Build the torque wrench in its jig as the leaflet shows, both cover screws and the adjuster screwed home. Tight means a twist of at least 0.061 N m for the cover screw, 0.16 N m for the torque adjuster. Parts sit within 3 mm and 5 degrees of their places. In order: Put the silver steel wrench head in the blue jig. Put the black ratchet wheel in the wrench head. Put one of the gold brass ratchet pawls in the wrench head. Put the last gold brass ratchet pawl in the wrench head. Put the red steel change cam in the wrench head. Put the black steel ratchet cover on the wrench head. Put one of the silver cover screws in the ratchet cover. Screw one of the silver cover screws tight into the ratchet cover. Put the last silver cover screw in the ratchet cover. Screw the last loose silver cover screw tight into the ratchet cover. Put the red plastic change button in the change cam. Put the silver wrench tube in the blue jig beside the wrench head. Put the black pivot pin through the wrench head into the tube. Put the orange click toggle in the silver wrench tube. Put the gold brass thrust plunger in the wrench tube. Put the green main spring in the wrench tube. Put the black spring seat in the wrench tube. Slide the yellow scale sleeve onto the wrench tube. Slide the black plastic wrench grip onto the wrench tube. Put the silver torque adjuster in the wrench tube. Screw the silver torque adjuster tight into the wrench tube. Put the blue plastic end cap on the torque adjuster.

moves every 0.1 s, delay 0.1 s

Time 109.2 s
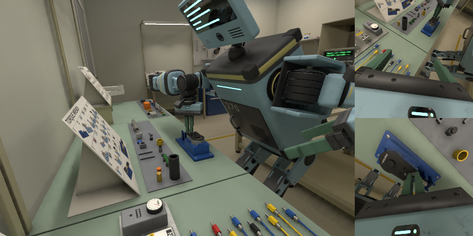C516 R508572440500600501406500535007e469522506 L561544341443558558572500570110e660531340

R500501500500510500500
hold
R499501500
hold
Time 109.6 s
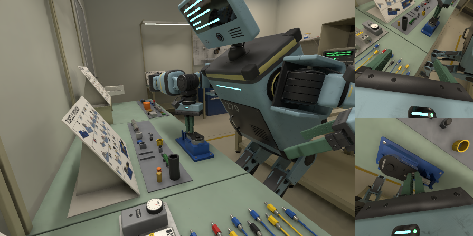C516 R509572440500600501412500547007e469522506 L561544341443558558572500570110e660531340

hold
R499500500
R499499500500500501515
R499499500500500501503
R500498500
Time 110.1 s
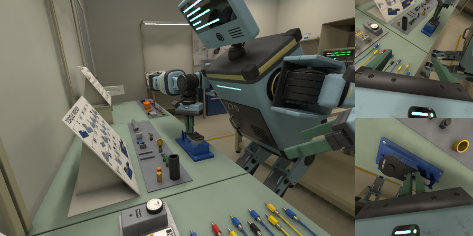C516 R508572440499600501412499547012e469522506 L561544341443558558572500570110e660531340

R501497500
R501495500500498500500
R500496500500490500500
R499498500500480499500e500497501
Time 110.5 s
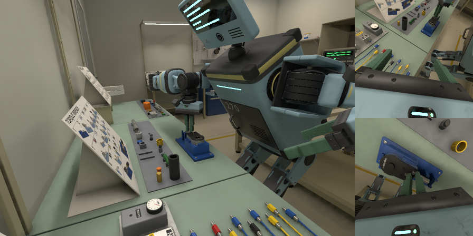C516 R508571440499600501410499544010e469521506 L561544341443558558572500570110e660531340

R499500501500469499500e500498502
R498500501500460500500
R497500500500455500500
R497501499501454500500
